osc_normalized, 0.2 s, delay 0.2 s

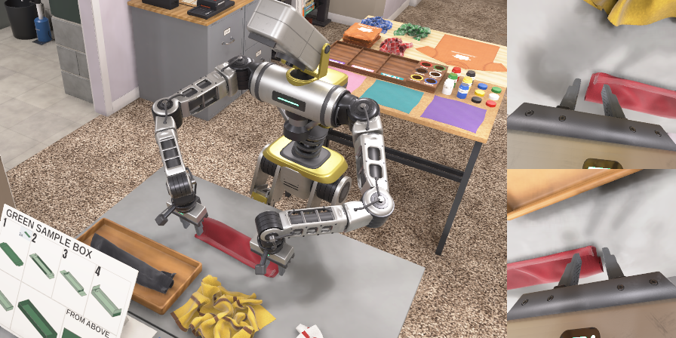R 463 -85 873, -27 -3 -96, 4 -100 2, 40. L 443 195 872, -28 -3 -96, 4 -100 1, 40. Base. Camera 1328 688 1952, -67 -44 -59, -58 81 5

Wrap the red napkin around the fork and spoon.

[-0.036, 0.002, 0.028, -0.050, -0.071, -0.197, 0.17, -0.038, -0.005, 0.029, -0.042, -0.066, -0.205, 0.17, 0.000, 0.000, 0.000]
